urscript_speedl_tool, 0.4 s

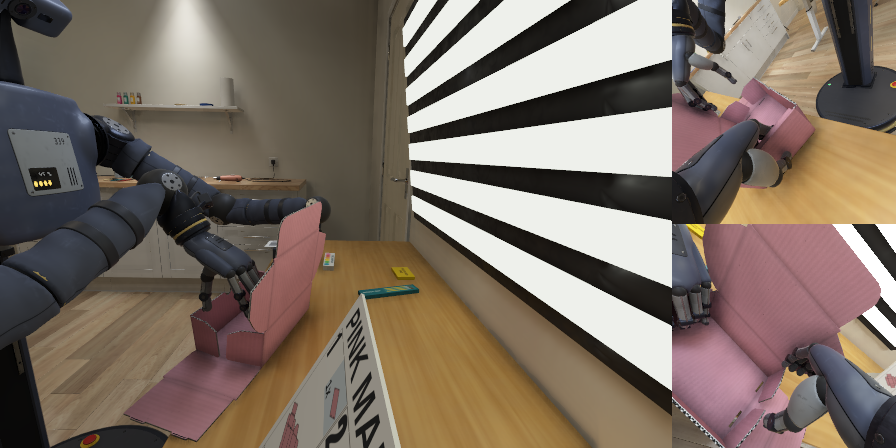R -176 261 502, -3 100 -1, 100 3 -9, 74, tips 15 2 124, 21 91 126, 4 92 125, -13 92 122, -27 93 108. L -118 338 733, -1 100 1, 55 0 83, 11, tips 22 -54 116, 23 -83 127, 4 -78 126, -13 -73 122, -28 -95 107. Base. Camera 376, 0 22 98, 100 -2 0

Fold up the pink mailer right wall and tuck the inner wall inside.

speedl(in_tool([-0.098, -0.035, -0.007, 0.12, -0.04, -0.50]), a=5) # right
rq_move(58) # right
set_thumb([0.000, 0.000, 0.000]) # right
set_index([0.000, 0.000, 0.000]) # right
set_middle([0.000, 0.000, 0.000]) # right
set_ring([0.000, 0.000, 0.000]) # right
set_little([0.000, 0.000, 0.000]) # right
speedl(in_tool([-0.001, -0.003, -0.059, 0.00, 0.00, 0.00]), a=5) # left
rq_move(54) # left
set_thumb([-0.015, 0.110, 0.017]) # left
set_index([-0.004, -0.026, -0.003]) # left
set_middle([0.000, -0.040, -0.001]) # left
set_ring([0.000, -0.039, 0.000]) # left
set_little([0.000, -0.022, -0.013]) # left
set_base([0.000, 0.000, 0.000])
